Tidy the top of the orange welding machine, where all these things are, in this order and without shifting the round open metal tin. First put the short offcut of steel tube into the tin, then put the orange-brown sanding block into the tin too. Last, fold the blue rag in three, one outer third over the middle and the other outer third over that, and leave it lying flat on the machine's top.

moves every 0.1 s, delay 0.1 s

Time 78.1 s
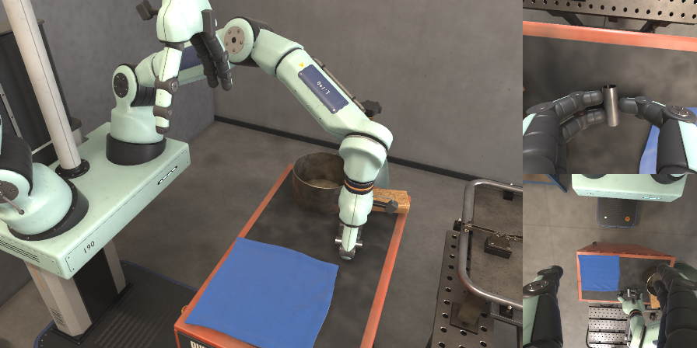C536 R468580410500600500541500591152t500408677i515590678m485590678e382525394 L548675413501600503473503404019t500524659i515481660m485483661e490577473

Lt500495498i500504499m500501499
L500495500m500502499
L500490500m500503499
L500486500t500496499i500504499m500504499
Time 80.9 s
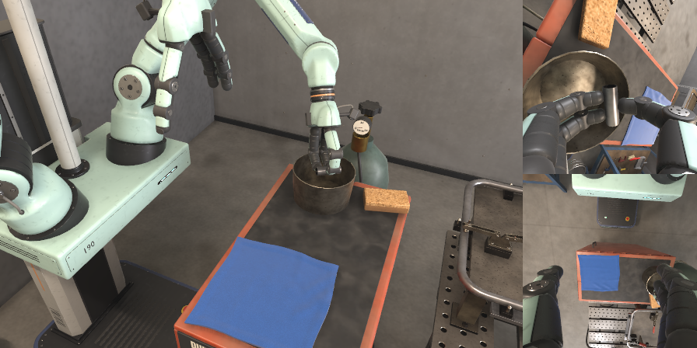C536 R468580410500600500541500591152t500408677i515590678m485590678e382525394 L539654451509587451516450415018t500523659i515482660m485483660e475546532

L499528500
L500523500
L500517500
L500514500
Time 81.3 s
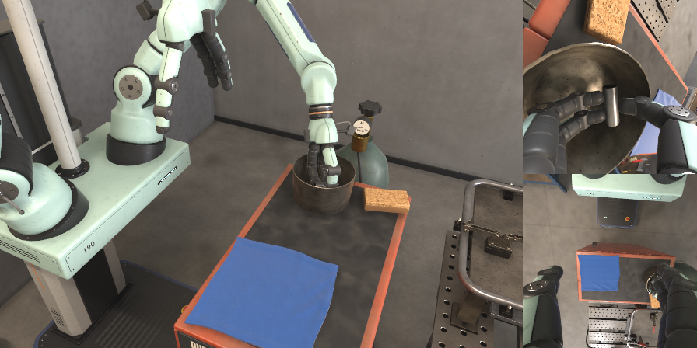C536 R468580410500600500541500591152t500408677i515590678m485590678e382525394 L539663451509587451516450415018t500523659i515482660m485483660e479549532

L500512500
L499508500
hold
hold
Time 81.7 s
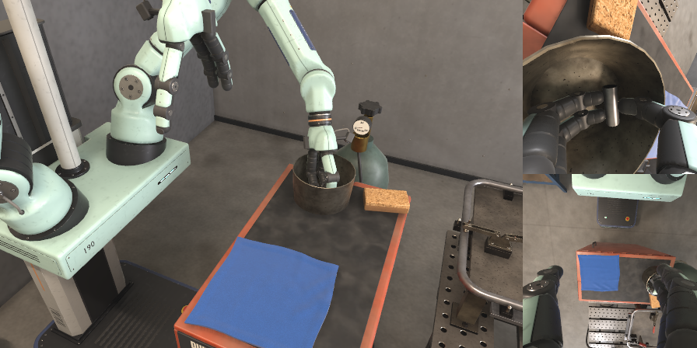C536 R468580410500600500541500591152t500408677i515590678m485590678e382525394 L539668451509587451516450415018t500523659i515482660m485483660e481551531

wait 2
Lt500498499i500502499m500502499
Lt500500499i500501500m500501500
Lt500501500i500499500m500499500
hold
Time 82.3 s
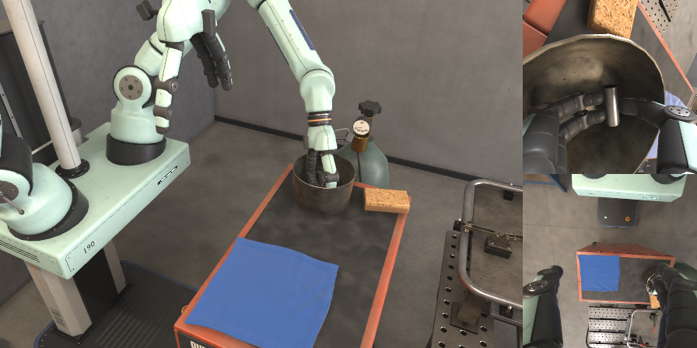C536 R468580410500600500541500591152t500408677i515590678m485590678e382525394 L539668451509587451516450415019t500524659i515482660m485483660e481551531

Lt500501500i500498500m500498500
Lt500502500
Lt500506501i500495500m500494500
Li500495500
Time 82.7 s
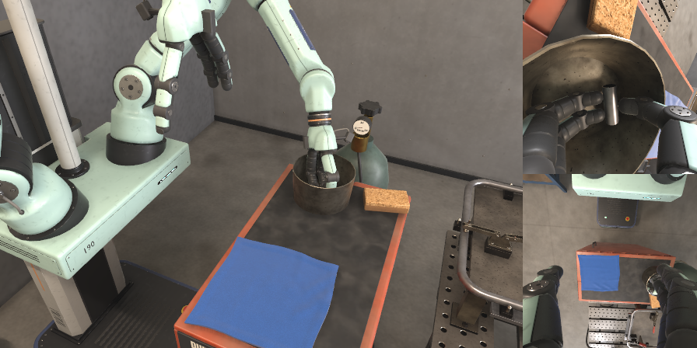C536 R468580410500600500541500591152t500408677i515590678m485590678e382525394 L539667451509587451516450415022t500525659i515480661m485481660e481551531

Lt500505500
hold
Lm500497500
Li500499499
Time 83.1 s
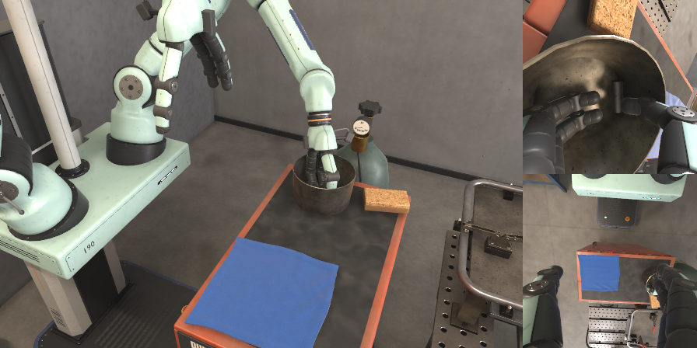C536 R468580410500600500541500591152t500408677i515590678m485590678e382525394 L539667451509587451516450415028t500527658i515476661m485477660e481551531

L500494500
L500483500i500498499m500496499e493494503
L500471500i500498500m500496500
L500463501t500502501
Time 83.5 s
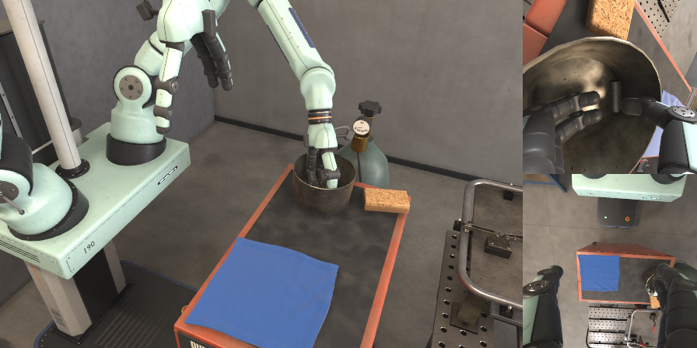C536 R468580410500600500541500591152t500408677i515590678m485590678e382525394 L539663451509586450516450415031t500529658i515475660m485475660e478549532

L500459500t500501501m500499500
L500458500t500497500i500501500m500501500
L501465501504501501500t500496500m500502500
L502477503510503501500
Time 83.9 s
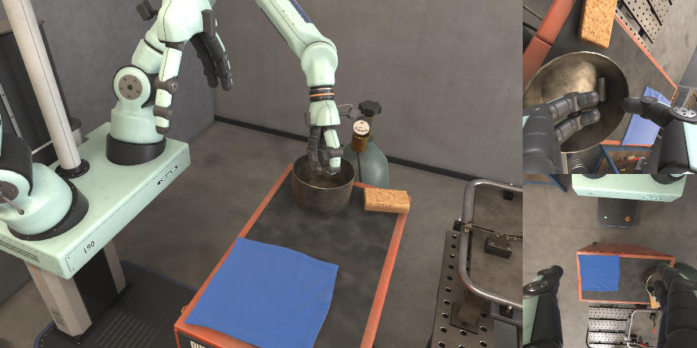C536 R468580410500600500541500591152t500408677i515590678m485590678e382525394 L539646451509587451516450415032t500529659i515475660m485474660e470542532

L503488503514504501500
L504496504517505502500
L504499506518505502500
L504500506518505502500
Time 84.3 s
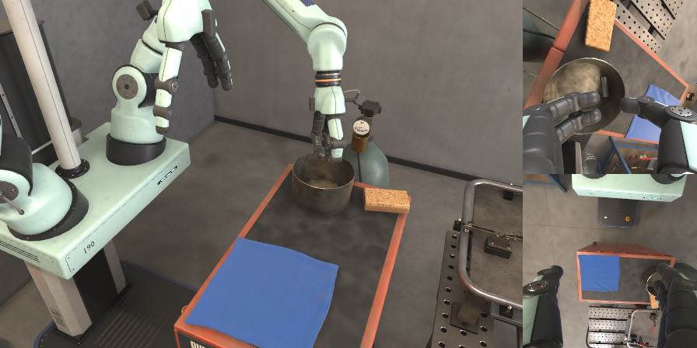C536 R468580410500600500541500591152t500408677i515590678m485590678e382525394 L540642453506594466512466407028t500526659i515476660m485475660e470541526

L504501505517504502500
L503501505517504502500
L503501504515504502500
L502501503511503501500
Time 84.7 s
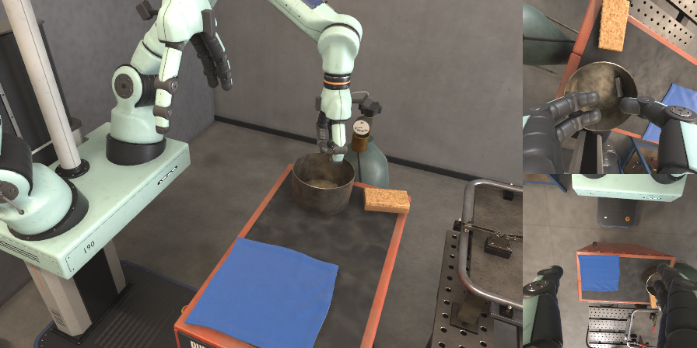C536 R468580410500600500541500591152t500408677i515590678m485590678e382525394 L541641456502599489506489401028t500526659i515476660m485475660e474543516

L501502502507502501500
hold
hold
hold
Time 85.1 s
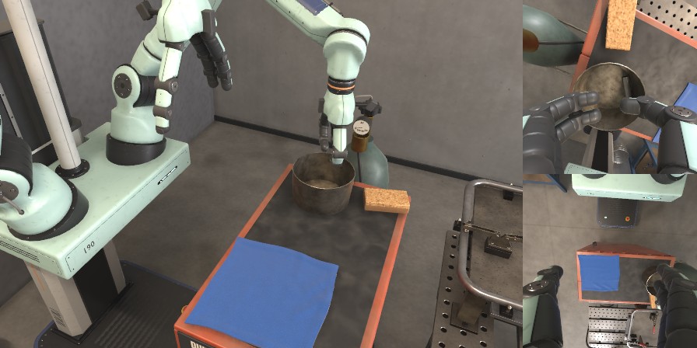C536 R468580410500600500541500591152t500408677i515590678m485590678e382525394 L542642457500600500503500400028t500526659i515476660m485475660e475545510

Li500499501
Lt500507507i500492507m500492507
Lt500526518i500472518m500472518
Lt500545519i500449519m500449519
Lt500554511i500444511m500444511
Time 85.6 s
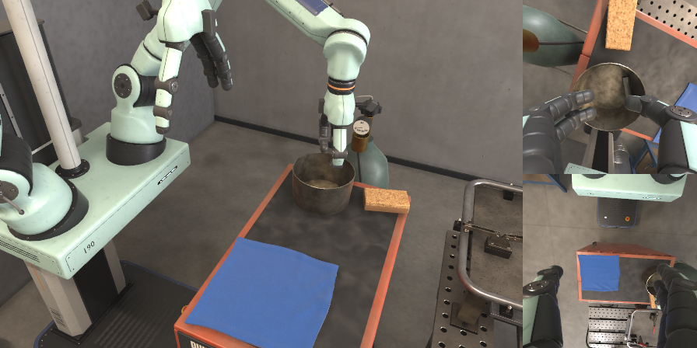C536 R468580410500600500541500591152t500408677i515590678m485590678e382525394 L542642457500600500503500400060t500541672i515459673m485459673e475545510

Lt500541501i500461501m500461501
hold
Lt500509497i500494498m500494498
Lt500503499
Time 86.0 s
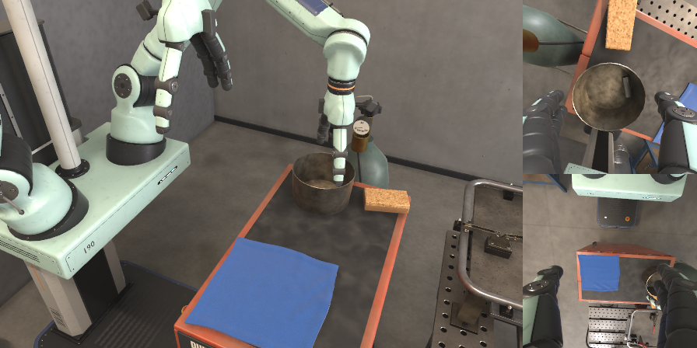C536 R468580410500600500541500591152t500408677i515590678m485590678e382525394 L542642457500600500503500400152t500590677i515412679m485411679e475545510

L502500500t500499500i500501500m500501500
L510503498500501500500t500494500i500505500m500505500e509508498
L521506496500503500500t500491500i500509500m500509500
L533510494500504500500t500489500i500510500m500510500
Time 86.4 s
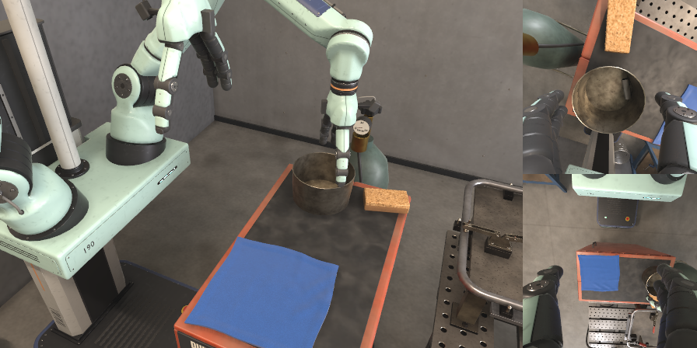C536 R468580410500600500541500591152t500408677i515590678m485590678e382525394 L544643457500600500502500400151t500587677i515414679m485414679e477546510

L541512492500505500500t500490500i500510500m500510500
L545514491500505500500t500492500i500510500m500510500
L545515491500505499500t500494500i500511500m500511500
L542514492500505499500t500495500i500510500m500510500
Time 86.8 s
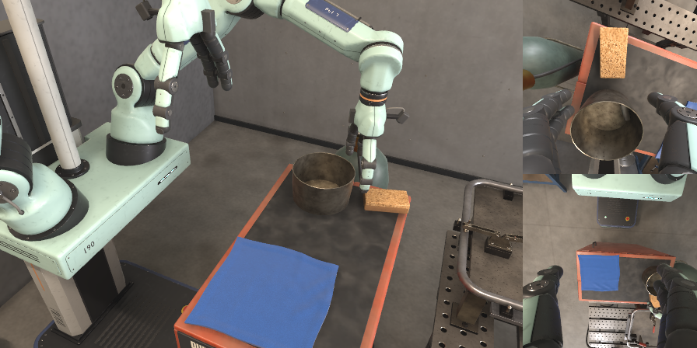C536 R468580410500600500541500591152t500408677i515590678m485590678e382525394 L564648453499600500494500400124t500574677i515428679m485428679e490562500

L537513493500505499500t500494500i500511500m500511500
L530512494500504499500t500493500i500511500m500511500
L523511495t500493500i500511500m500511500
L514506497500501499500t500492500i500511500m500511500
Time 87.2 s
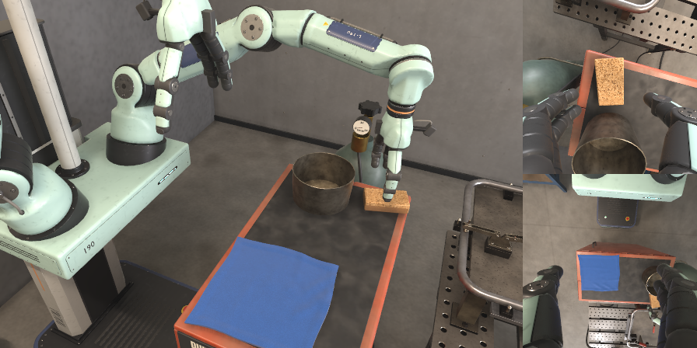C536 R468580410500600500541500591152t500408677i515590678m485590678e382525394 L577654451499600500489500401103t500567677i515442678m485441678e498579491

Lt500492500i500504500m500504500
Lt500491500i500504500m500504500
Lt500491500i500503500m500503500
L500500500t500502500i500501500m500501500
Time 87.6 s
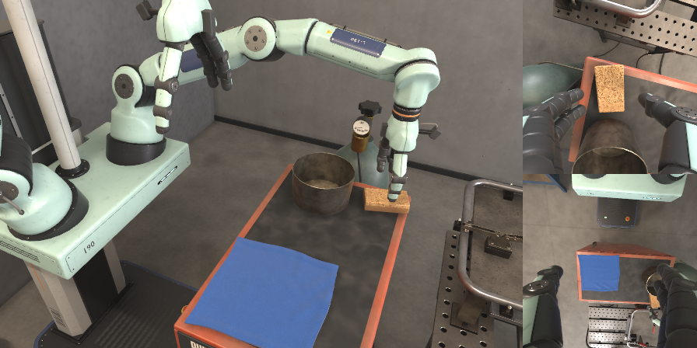C536 R468580410500600500541500591152t500408677i515590678m485590678e382525394 L578654450500600500488500401087t500557677i515448678m485447678e499580490

Lt500496499i500507499m500507499
L500500500t500501500i500501500m500501500
Lt500496500
L500503500t500499500i500499500m500499500
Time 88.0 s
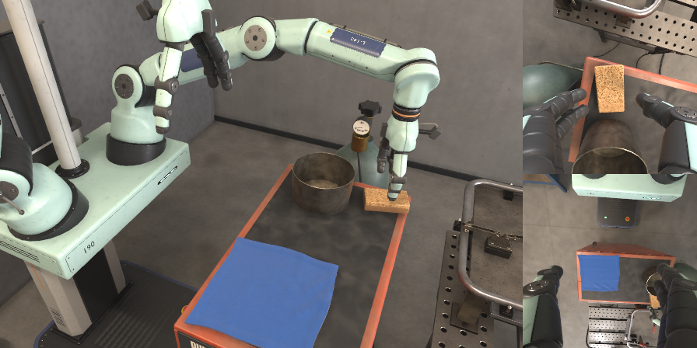C536 R468580410500600500541500591152t500408677i515590678m485590678e382525394 L578654450500600500488500401082t500556677i515451678m485451678e499580490

L500513500t500491499i500505499m500506499
L501522500t500499500i500499500m500499500
L501525500t500499500
L500523500
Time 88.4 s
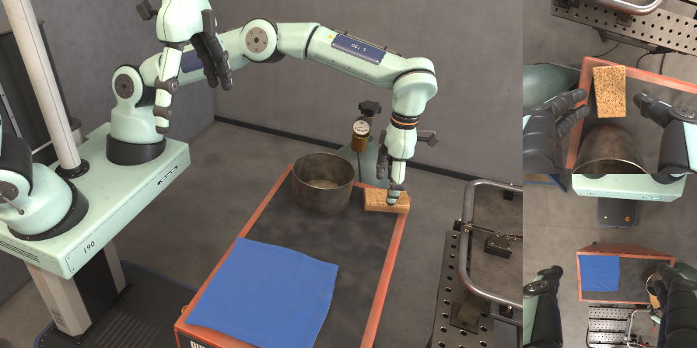C536 R468580410500600500541500591152t500408677i515590678m485590678e382525394 L578660450500600501488501401077t500551677i515452678m485452678e500582490

L500519500m500499500
L500515500
L500508500
hold
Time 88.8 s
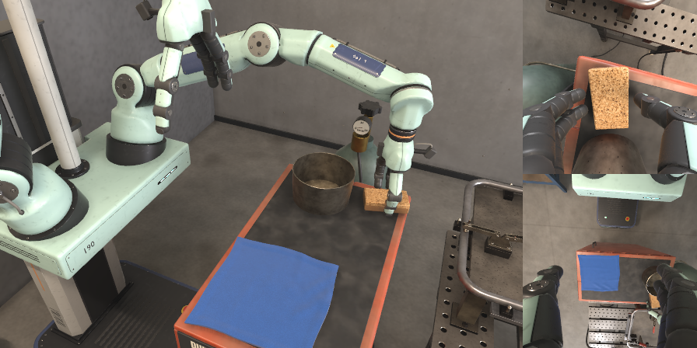C536 R468580410500600500541500591152t500408677i515590678m485590678e382525394 L578668450500600500488500401080t500552677i515450678m485450678e501584491

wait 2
Lt500499500i500501500m500501500
Lt500496500i500504500m500504500
Lt500495500i500505500m500505500
Lt500495500i500505500m500505500
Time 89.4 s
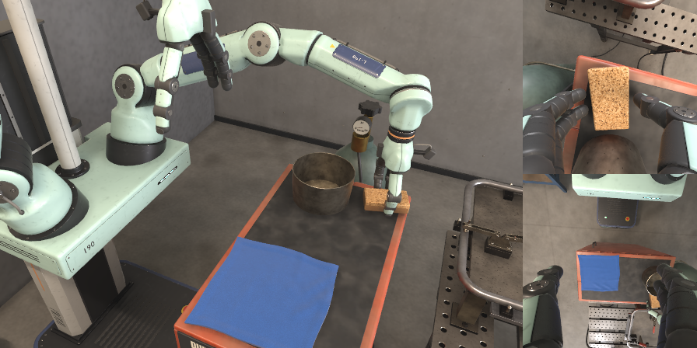C536 R468580410500600500541500591152t500408677i515590678m485590678e382525394 L578668450500600500488500401074t500549677i515452678m485452678e501584491

Lt500495500i500505500m500505500
Lt500495500i500505500m500505500
Lt500495500i500505500m500505500
Lt500495500i500505500m500505500
